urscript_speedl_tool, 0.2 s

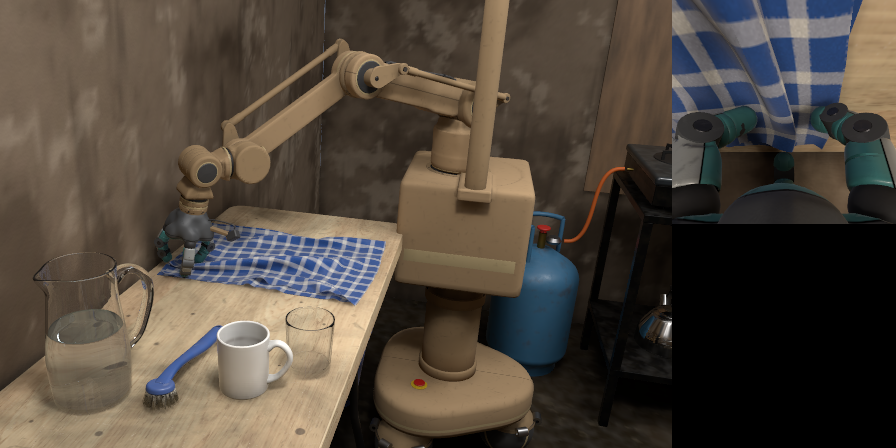R -308 565 1264, -20 98 4, -67 -11 -73, 56, tips 0 -38 120, 33 19 120, -33 19 120. Camera 592, 1 35 94, 100 -4 0

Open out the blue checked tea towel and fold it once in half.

speedl(in_tool([0.000, 0.000, 0.000, 0.00, 0.00, 0.00]), a=5)
rq_move(156)
set_thumb([0.000, 0.016, 0.000])
set_index([-0.015, -0.011, 0.001])
set_middle([0.013, -0.008, 0.001])
